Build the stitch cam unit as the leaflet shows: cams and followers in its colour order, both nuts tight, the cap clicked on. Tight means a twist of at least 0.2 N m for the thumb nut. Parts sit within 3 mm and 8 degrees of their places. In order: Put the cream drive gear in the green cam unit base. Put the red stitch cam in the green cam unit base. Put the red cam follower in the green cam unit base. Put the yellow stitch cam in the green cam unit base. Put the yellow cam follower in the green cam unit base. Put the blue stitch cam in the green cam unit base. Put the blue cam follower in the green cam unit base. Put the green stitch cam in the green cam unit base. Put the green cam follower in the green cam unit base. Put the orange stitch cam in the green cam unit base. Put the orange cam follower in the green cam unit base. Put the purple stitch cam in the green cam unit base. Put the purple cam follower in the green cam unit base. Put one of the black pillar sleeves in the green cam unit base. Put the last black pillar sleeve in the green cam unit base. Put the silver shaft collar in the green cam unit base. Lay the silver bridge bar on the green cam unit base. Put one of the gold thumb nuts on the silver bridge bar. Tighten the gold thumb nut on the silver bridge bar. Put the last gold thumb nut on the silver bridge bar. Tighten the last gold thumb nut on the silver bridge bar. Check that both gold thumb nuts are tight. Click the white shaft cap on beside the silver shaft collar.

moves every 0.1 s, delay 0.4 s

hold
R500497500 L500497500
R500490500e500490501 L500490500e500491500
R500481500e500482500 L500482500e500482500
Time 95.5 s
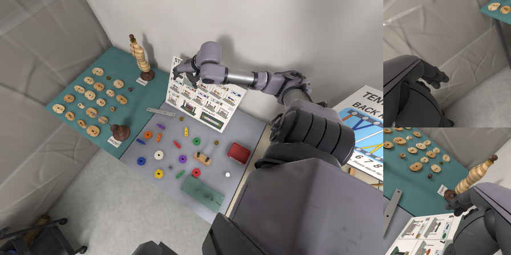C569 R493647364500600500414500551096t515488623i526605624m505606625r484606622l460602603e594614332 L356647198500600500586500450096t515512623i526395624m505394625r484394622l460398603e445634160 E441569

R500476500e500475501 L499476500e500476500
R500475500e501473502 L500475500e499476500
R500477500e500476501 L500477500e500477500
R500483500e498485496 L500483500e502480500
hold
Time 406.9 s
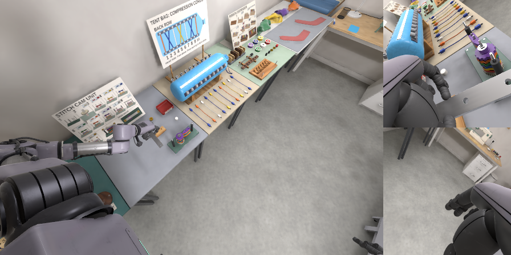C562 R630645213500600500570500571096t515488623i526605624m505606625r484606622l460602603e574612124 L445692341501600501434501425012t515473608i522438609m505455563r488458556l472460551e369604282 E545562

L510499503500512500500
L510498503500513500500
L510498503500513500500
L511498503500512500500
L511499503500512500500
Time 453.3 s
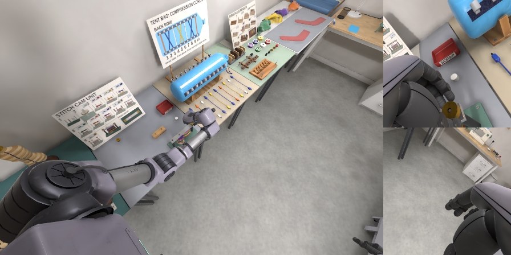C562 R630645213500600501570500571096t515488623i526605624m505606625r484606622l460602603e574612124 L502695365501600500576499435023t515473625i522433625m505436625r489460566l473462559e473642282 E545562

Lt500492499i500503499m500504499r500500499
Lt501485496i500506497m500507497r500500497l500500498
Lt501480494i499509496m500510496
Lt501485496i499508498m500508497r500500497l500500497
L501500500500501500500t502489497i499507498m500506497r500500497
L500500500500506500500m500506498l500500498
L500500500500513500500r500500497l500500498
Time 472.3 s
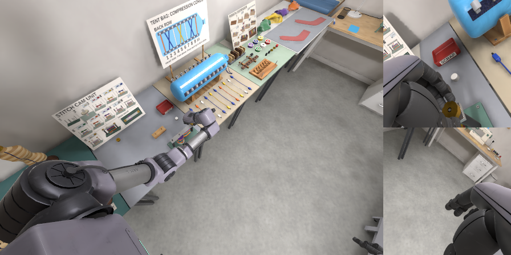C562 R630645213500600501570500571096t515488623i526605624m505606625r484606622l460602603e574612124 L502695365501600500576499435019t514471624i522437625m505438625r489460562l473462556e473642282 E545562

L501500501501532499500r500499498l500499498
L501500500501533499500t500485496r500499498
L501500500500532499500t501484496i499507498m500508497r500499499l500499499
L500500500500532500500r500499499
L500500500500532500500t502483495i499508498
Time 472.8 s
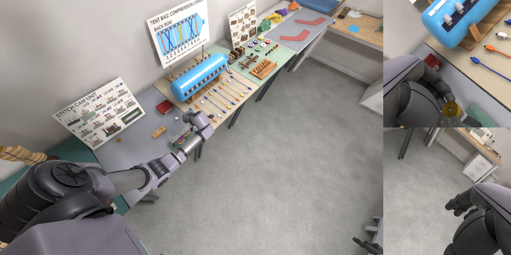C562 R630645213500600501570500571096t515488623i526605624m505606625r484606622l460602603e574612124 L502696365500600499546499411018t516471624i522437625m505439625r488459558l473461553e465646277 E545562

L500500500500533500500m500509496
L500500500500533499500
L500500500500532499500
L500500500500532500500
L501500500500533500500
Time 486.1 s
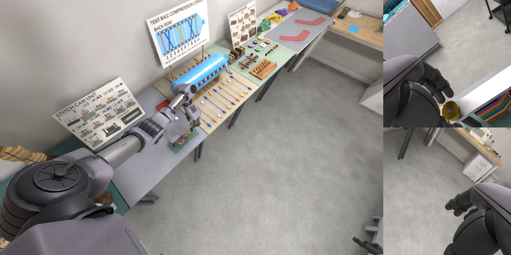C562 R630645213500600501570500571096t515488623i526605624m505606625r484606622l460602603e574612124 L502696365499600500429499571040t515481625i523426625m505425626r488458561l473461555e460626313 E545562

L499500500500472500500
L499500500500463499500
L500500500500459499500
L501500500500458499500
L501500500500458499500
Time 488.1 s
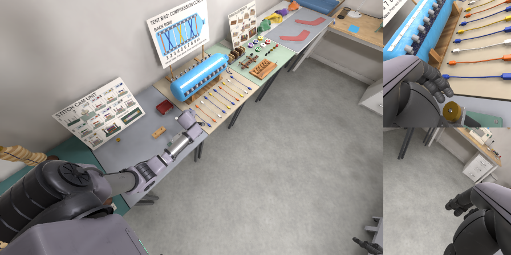C562 R630645213500600501570500571096t515488623i526605624m505606625r484606622l460602603e574612124 L502695365502600499498499400041t515481625i523426625m505425626r489460566l473462560e452650274 E545562

L501500500500466502500
L501500500500475501500
L500500500500486501500
hold
hold
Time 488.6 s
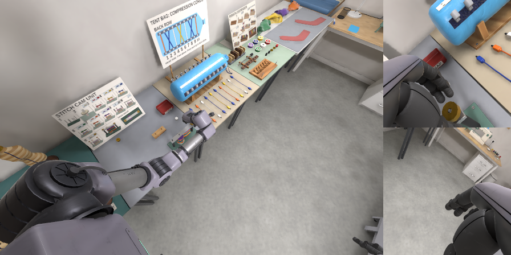C562 R630645213500600501570500571096t515488623i526605624m505606625r484606622l460602603e574612124 L502696365502600500568499427041t515481625i523426625m505425626r489460566l473462560e470643280 E545562

Lt500497500i500502500m500502500
Lt500494500i500505500m500505500
Lm500505500
Lt500495500i500505500m500505500
Lt500495500i500505500m500506500
Lt500495500i500505500m500505500
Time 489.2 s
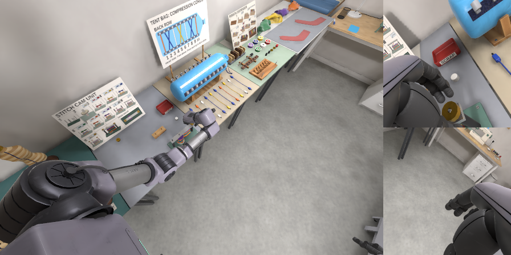C562 R630645213500600501570500571096t515488623i526605624m505606625r484606622l460602603e574612124 L502696365501600500577500436040t515480625i523426625m505425626r489460566l473462560e473642282 E545562

Lt500495500i500505500m500506500
Lt500500499i500505500m500506500
Li500501500m500506500
Lt500493498i500502499m500502498
Lt501485497i500504499m500503498r500500498l500500498
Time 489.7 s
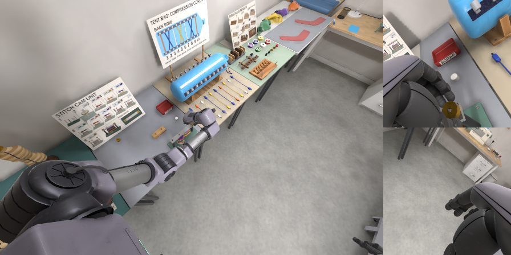C562 R630645213500600501570500571096t515488623i526605624m505606625r484606622l460602603e574612124 L502696365501600500577500436023t515472625i522435625m505435626r489460566l473462560e473642282 E545562

Lt501481495i499507498m500505497r500500497
Lt501486497i500506499m500505498l500500497
Lt502487497i499507498r500500497
L499500500500501500500r500500497l500500498
L500500500500506500500l500500498
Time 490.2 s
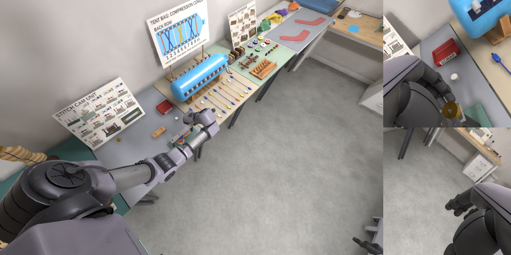C562 R630645213500600501570500571096t515488623i526605624m505606625r484606622l460602603e574612124 L502696365501600500577500436020t515471624i522436626m505437625r489460565l473462558e473642282 E545562

L500500501500513500500r500499497l500500498
L500500500500522500500
L500501500500529500500r500499497l500499498
L500501500500532500500t502486496m500506498l500499498
L500501500500532499500t502485496r500499498l500499498
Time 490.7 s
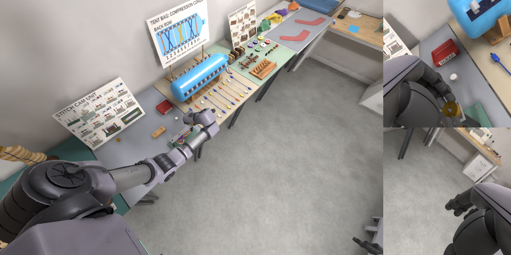C562 R630645213500600501570500571096t515488623i526605624m505606625r484606622l460602603e574612124 L502696365501600500573500432019t515471624i522436626m505437625r489460560l473462555e472643281 E545562

L500500500500532499500t502483495i499508497m500507497l500499498
L500500500500533500500t502482495i499509497m500507497r500499499
L500500501500533500500l500499499
L500500501500532499500
L500500501500533499500t501482494
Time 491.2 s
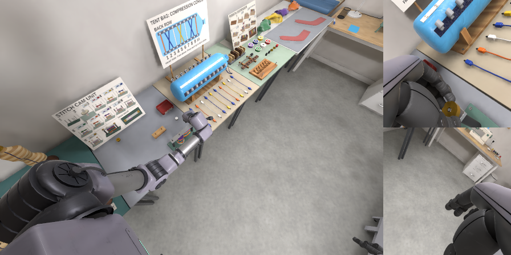C562 R630645213500600501570500571096t515488623i526605624m505606625r484606622l460602603e574612124 L502696365500600499535499406019t515471625i522436625m505438625r488458557l473461552e463647275 E545562

L500500501500533500500
L500500501500532500500
L500500501500532499500
L500500501500532499500
L501500501500533500500
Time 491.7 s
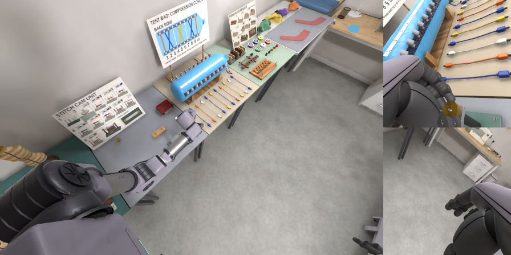C562 R630645213500600501570500571096t515488623i526605624m505606625r484606622l460602603e574612124 L502696365500600499478499402018t516471625i522436625m505438625r488457556l472460551e450650274 E545562

L501500501500533500500
L500500501499533499500
L500500501499533499500
L500500501499532500500
L500499500499532500500
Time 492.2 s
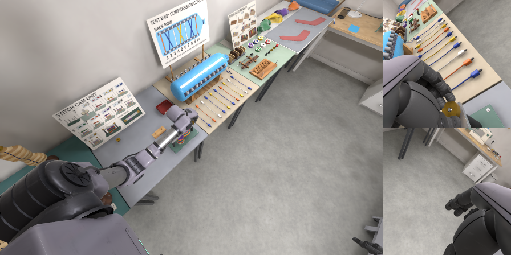C562 R630646213500600501570500571096t515488623i526605624m505606625r484606622l460602603e574612124 L502696365499600500429499430018t515471624i522436625m505438625r488457556l472460551e439648282 E545562

L500500500499533500500
L501500500499533500500
L501500501499532500500
L500500500499532500500
L500500500499533500500
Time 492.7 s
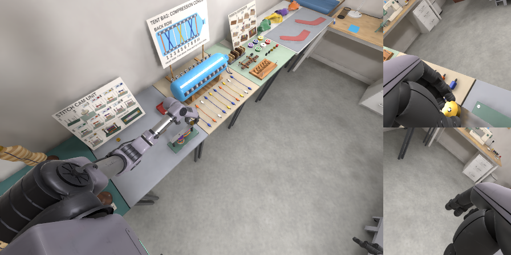C562 R630645213500600501570500571096t515488623i526605624m505606625r484606622l460602603e574612124 L502696365499600500402499480018t515471624i522436625m505438625r488457556l472460551e436643294 E545562

L500500500500533501500
L501499500500532501500
L501499499499526501500
L500499500499519501500
L500499500499511501500
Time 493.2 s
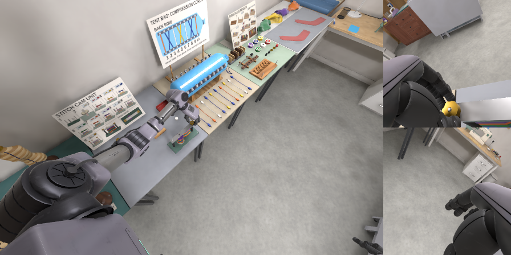C562 R630646213500600500570500571096t515488623i526605624m505606625r484606622l460602603e574612124 L502696365500600500407500536018t515470624i522436625m505438625r488457556l472460551e446635306 E545562

hold
hold
hold
Lt500491498i500505499m500503499
Lt500499500i500500501m500501500
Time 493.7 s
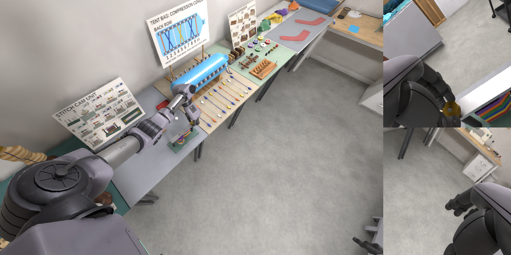C562 R630645213500600500570500571096t515488623i526605624m505606625r484606622l460602603e574612124 L502696365500600500429500570018t516470624i522436625m505438625r488457556l472460551e459626313 E545562

Lt500501500i500499500m500499500
hold
Lt500500499i500499499m500499499
Lt500501500i500499500m500499500
Lt500504500i500495500m500494500
Lt500508500i501492500m500490500r500502505l500501504
Lt500508500m500491500r500503506l501503505
Lt500505500r500503507l501502506
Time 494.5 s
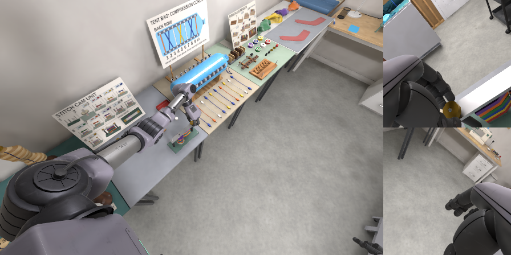C562 R630645213500600501570500571096t515488623i526605624m505606625r484606622l460602603e574612124 L502695365499600500429499571023t515473624i522434625m505436625r488457556l472460551e460626313 E545562

Lr500501505l500501504
Li500499500m500499500r500500504l500500503
L500501500500496500500l500500502
L500501500500488500500
L500501500500477500500
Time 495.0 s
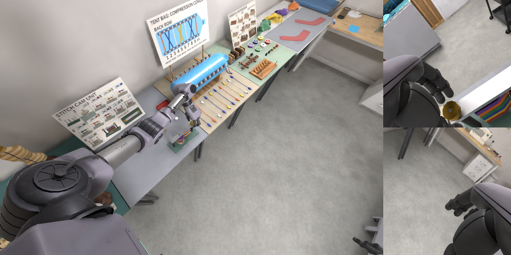C562 R630645213500600501570500571096t515488623i526605624m505606625r484606622l460602603e574612124 L502695365499600500429499571040t515481624i523426625m505426625r489461563l473462557e460626313 E545562

L499500499500467500500
L499500500501461500500
L500501499501459499500
L501500500500459499500
L500500500500458499500
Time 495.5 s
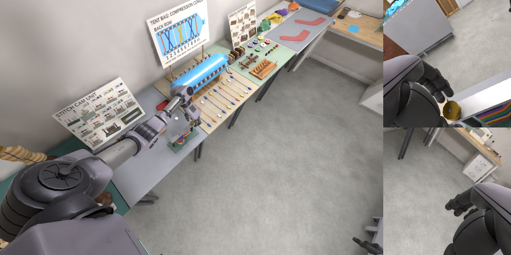C562 R630645213500600501570500571096t515488623i526605624m505606625r484606622l460602603e574612124 L502696365498600500415499553041t515481624i523425625m505425625r489460566l473462559e454630310 E545562

L500500500501458499500
L500501499501458499500
L500500499501459500500
L500500500500459500500
L500500500500458500500
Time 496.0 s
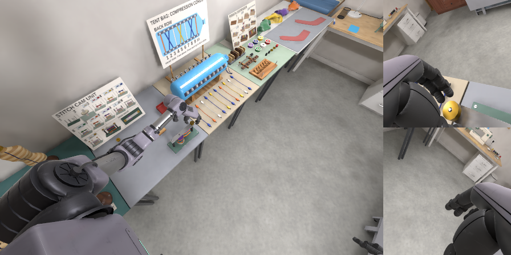C562 R630645213500600501570500571096t515488623i526605624m505606625r484606622l460602603e574612124 L502696365499600499401499483041t515481624i523425625m505425625r489460566l473462559e438641297 E545562

L500501500501458501500
L501501500501458501500
L501501500501457501500
L500500500501458501500
L500500500501459501500
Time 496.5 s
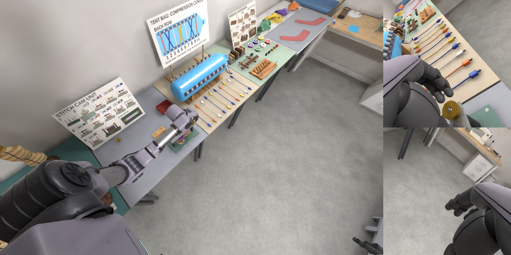C562 R630645213500600501570500571096t515488623i526605624m505606625r484606622l460602603e574612124 L502696365501600498443499418041t515481624i523425625m505425625r489460566l473462559e442649279 E545562

L501500501500458501500
L501500501500458501500
L501499501500458501500
L501500500500459502500
L501499500500463502500
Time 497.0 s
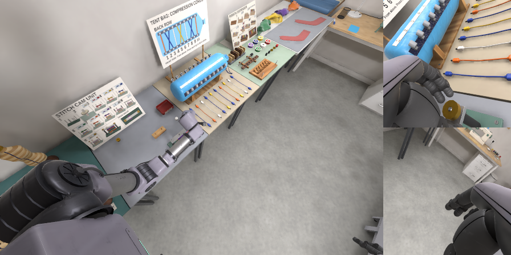C562 R630645213500600500570500571096t515488623i526605624m505606625r484606622l460602603e574612124 L502696365502600499506499400041t515481624i523425625m505425625r489460566l473462559e454650273 E545562

L501499500500470501500
L500499500500480501500
hold
L500500499
L500500499499500500500
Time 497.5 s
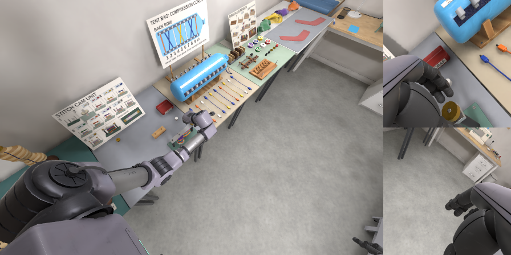C562 R630645213500600501570500571096t515488623i526605624m505606625r484606622l460602603e574612124 L502696365501600500568499427041t515481624i523425625m505425625r489460566l473462559e469644279 E545562

L500500500t500496500i500503500m500503500
L500500501t500495500i500505500m500505500
Lt500495500
Lt500496500i500505500m500505500
L500500500t500496500i500505500m500505500
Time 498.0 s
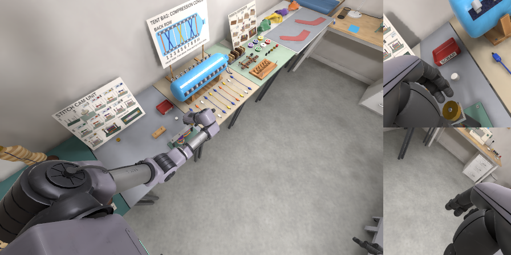C562 R630645213500600501570500571096t515488623i526605624m505606625r484606622l460602603e574612124 L502696364501600500577499436041t515481624i523425625m505425625r489460566l473462559e473642282 E545562

Lt500496500i500505500m500505500
Lt500496500i500505500m500505500
Lt500499500i500505500m500505500
Lt500501500i499505500m500505500
Lt500498500i500501500m500501500
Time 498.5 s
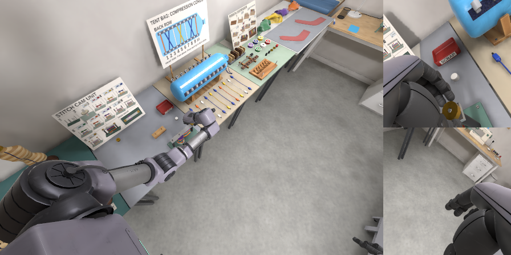C562 R630645213500600501570500571096t515488623i526605624m505606625r484606622l460602603e574612124 L502696365501600500577499436025t515474624i522434625m505434625r489460566l473462559e473642282 E545562

Lt500491498i500503499m500502499r500500499
Lt501484496i500506498m500504498r500500497l500500498
Lt502481495i499509497m500507497
Lt501488497i499507498m500505498r500500497l500500497
Lr500500497
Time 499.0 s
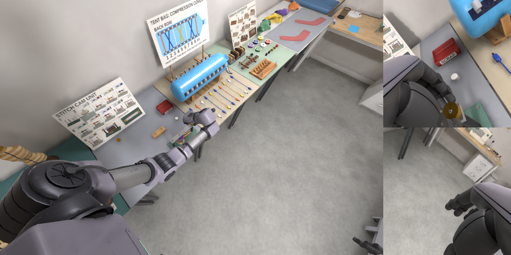C562 R630645213500600501570500571096t515488623i526605624m505606625r484606622l460602603e574612124 L502696365501600500577499436022t515474625i522437626m505438626r489460566l473462559e473642282 E545562

Lt502489497l500500498
Lr500500497l500500498
hold
Lr500499497l500499498
hold
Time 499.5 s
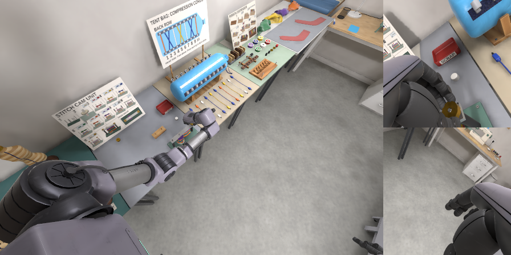C562 R630645213500600501570500571096t515488623i526605624m505606625r484606622l460602603e574612124 L502696365501600500577499436019t515471624i522437626m505438625r489460561l473462556e473642282 E545562

L500500500500504500500l500499498
L500500500500510500500r500499499l500499498
L500501500500517500500
L500501500500525500500
L500501500500531500500r500498499l500499499
L500501500500533500500t501487496i499508497
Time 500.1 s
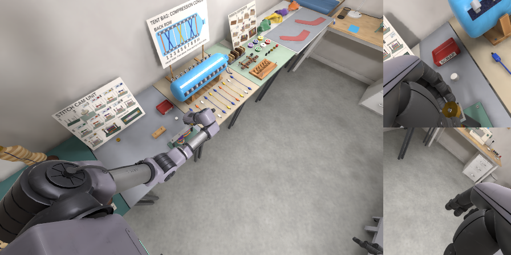C562 R630645213500600501570500571096t515488623i526605624m505606625r484606622l460602603e574612124 L502696365501600500576499435019t515471624i522437626m505438625r488459557l473461553e473642282 E545562

L500500500500532499500t501485495m500506497
L500500500500532499500t501483495i499509497
L500500500500532499500t501486497i499508498m500505498
L500500500501533500500t501489497i499507498m500504498
L500500500500533500500
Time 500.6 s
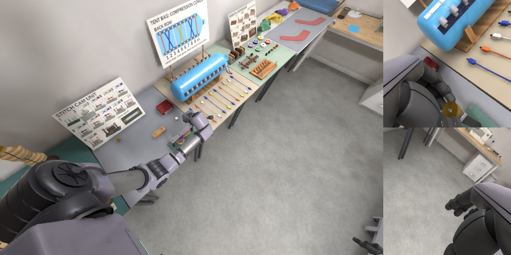C562 R630645213500600501570500571096t515488623i526605624m505606625r484606622l460602603e574612124 L502696365500600499540499408019t516471624i522437626m505438625r488457556l472460551e464647276 E545562

L500500500500533500500t501488497
L500500501500532499500t501489497
L500500500500532499500t501488497
L500500500500532500500t501486496i499508497m500505498
L500500500500533500500t501484495i499509497m500506498
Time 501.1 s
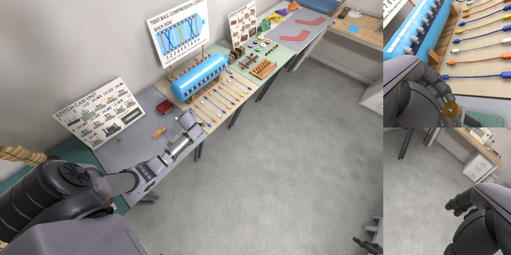C562 R630645213500600501570500571096t515488623i526605624m505606625r484606622l460602603e574612124 L502696365500600499484499401019t516471624i522436625m505438625r488457556l472460551e451650274 E545562

L500500500499533500500i499510497
L500500500499533499500t501486496i499509498m500505498
L500500500500532499500t501484495i499510497m500506497
L500500500500532500500m500506498
L500500500499532500500t501486496i499509497m500505498
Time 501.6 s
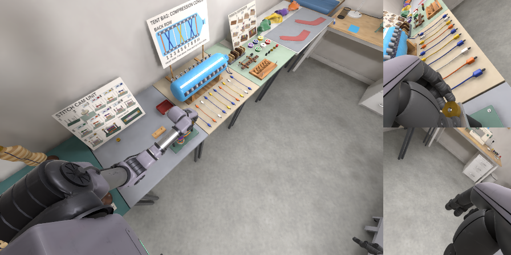C562 R630645213500600501570500571096t515488623i526605624m505606625r484606622l460602603e574612124 L502696365499600500433499426018t516471624i522437625m505439624r488457556l472460551e440649281 E545562

L501500500499533500500t501488497i499508498m500504499
L500500499499533500500t501489497i499507498m500503499
L500500499500533500500t501487497i499508498m500504499
L500500500500533500500t501489497i499507498m500503499
L500500500499532500500
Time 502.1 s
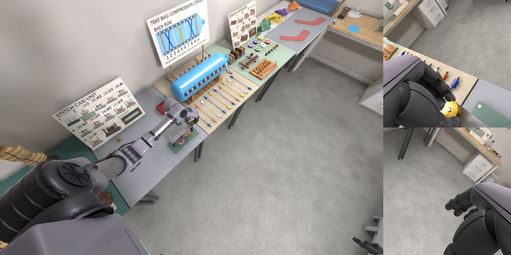C562 R630645213500600501570500571096t515488623i526605624m505606625r484606622l460602603e574612124 L502696365499600500404499474018t515471624i522437625m505439625r488457556l472460551e436643292 E545562

L501500500499532500500
L501500500500533500500
L500500500500529501500t501488497m500504499
L500500500500523501500t501486496i499509497m500505498
L500500500500515501500t501484496
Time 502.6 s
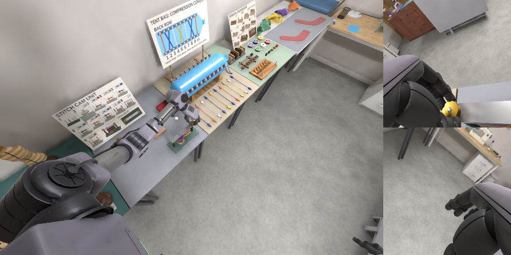C562 R630645213500600501570500571096t515488623i526605624m505606625r484606622l460602603e574612124 L502696365499600500405499531019t516471624i522437625m505438625r488457556l472460551e445636305 E545562

Lt501484495i499510497m500506497
Lt500489497i499507498m500503499
hold
hold
Lt500494499i500504499m500502499
